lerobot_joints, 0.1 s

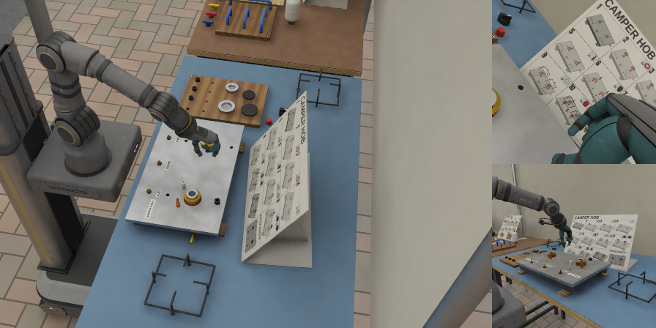R joints 19 -6 6 116 22 37 -36, 465 -41 120, 1 -1 -100, 99 15 0, 16, tips 13 19 104, 13 59 105, 5 37 62. Torso joints 461. Base. Camera 713 -1008 1229, -9 65 -76, 98 17 3
{"j1.pos": 19.2, "j2.pos": -6.4, "j3.pos": 6.0, "j4.pos": 116.0, "j5.pos": 22.4, "j6.pos": 37.1, "j7.pos": -35.6, "grip.pos": 20, "thumb_x.pos": 12.8, "thumb_y.pos": 19.4, "thumb_z.pos": 104.3, "index_x.pos": 12.6, "index_y.pos": 59.2, "index_z.pos": 105.1, "middle_x.pos": 5.3, "middle_y.pos": 36.8, "middle_z.pos": 61.7, "t1.pos": 460.9, "forward.pos": 0.0, "left.pos": 0.0, "turn_left.pos": 0.0}

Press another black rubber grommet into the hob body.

{"j1.pos": 15.8, "j2.pos": -13.1, "j3.pos": 9.8, "j4.pos": 122.5, "j5.pos": 22.5, "j6.pos": 37.0, "j7.pos": -32.6, "grip.pos": 20, "thumb_x.pos": 13.0, "thumb_y.pos": 19.5, "thumb_z.pos": 104.3, "index_x.pos": 12.4, "index_y.pos": 59.0, "index_z.pos": 105.1, "middle_x.pos": 5.2, "middle_y.pos": 37.5, "middle_z.pos": 61.1, "t1.pos": 460.9, "forward.pos": 0.0, "left.pos": 0.0, "turn_left.pos": 0.0}
